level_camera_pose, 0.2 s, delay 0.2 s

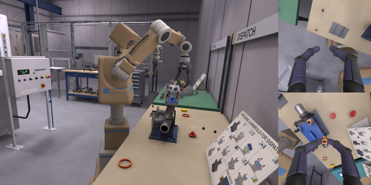R 282 178 1046, 0 100 0, 66 0 -75, 12, tips 0 -15 146, 0 14 147. L 164 171 1594, 0 100 0, 16 0 -99, 26, tips 0 22 146, 0 -21 147. Base. Camera 523, 1 22 98, 100 -4 0
R571544511500600500566500425012t500500500i500500500 L541543649500600500516500401026t500500500i500500500 B500500500

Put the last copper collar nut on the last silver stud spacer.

R558538530500600500593500462000t500507498i500490496
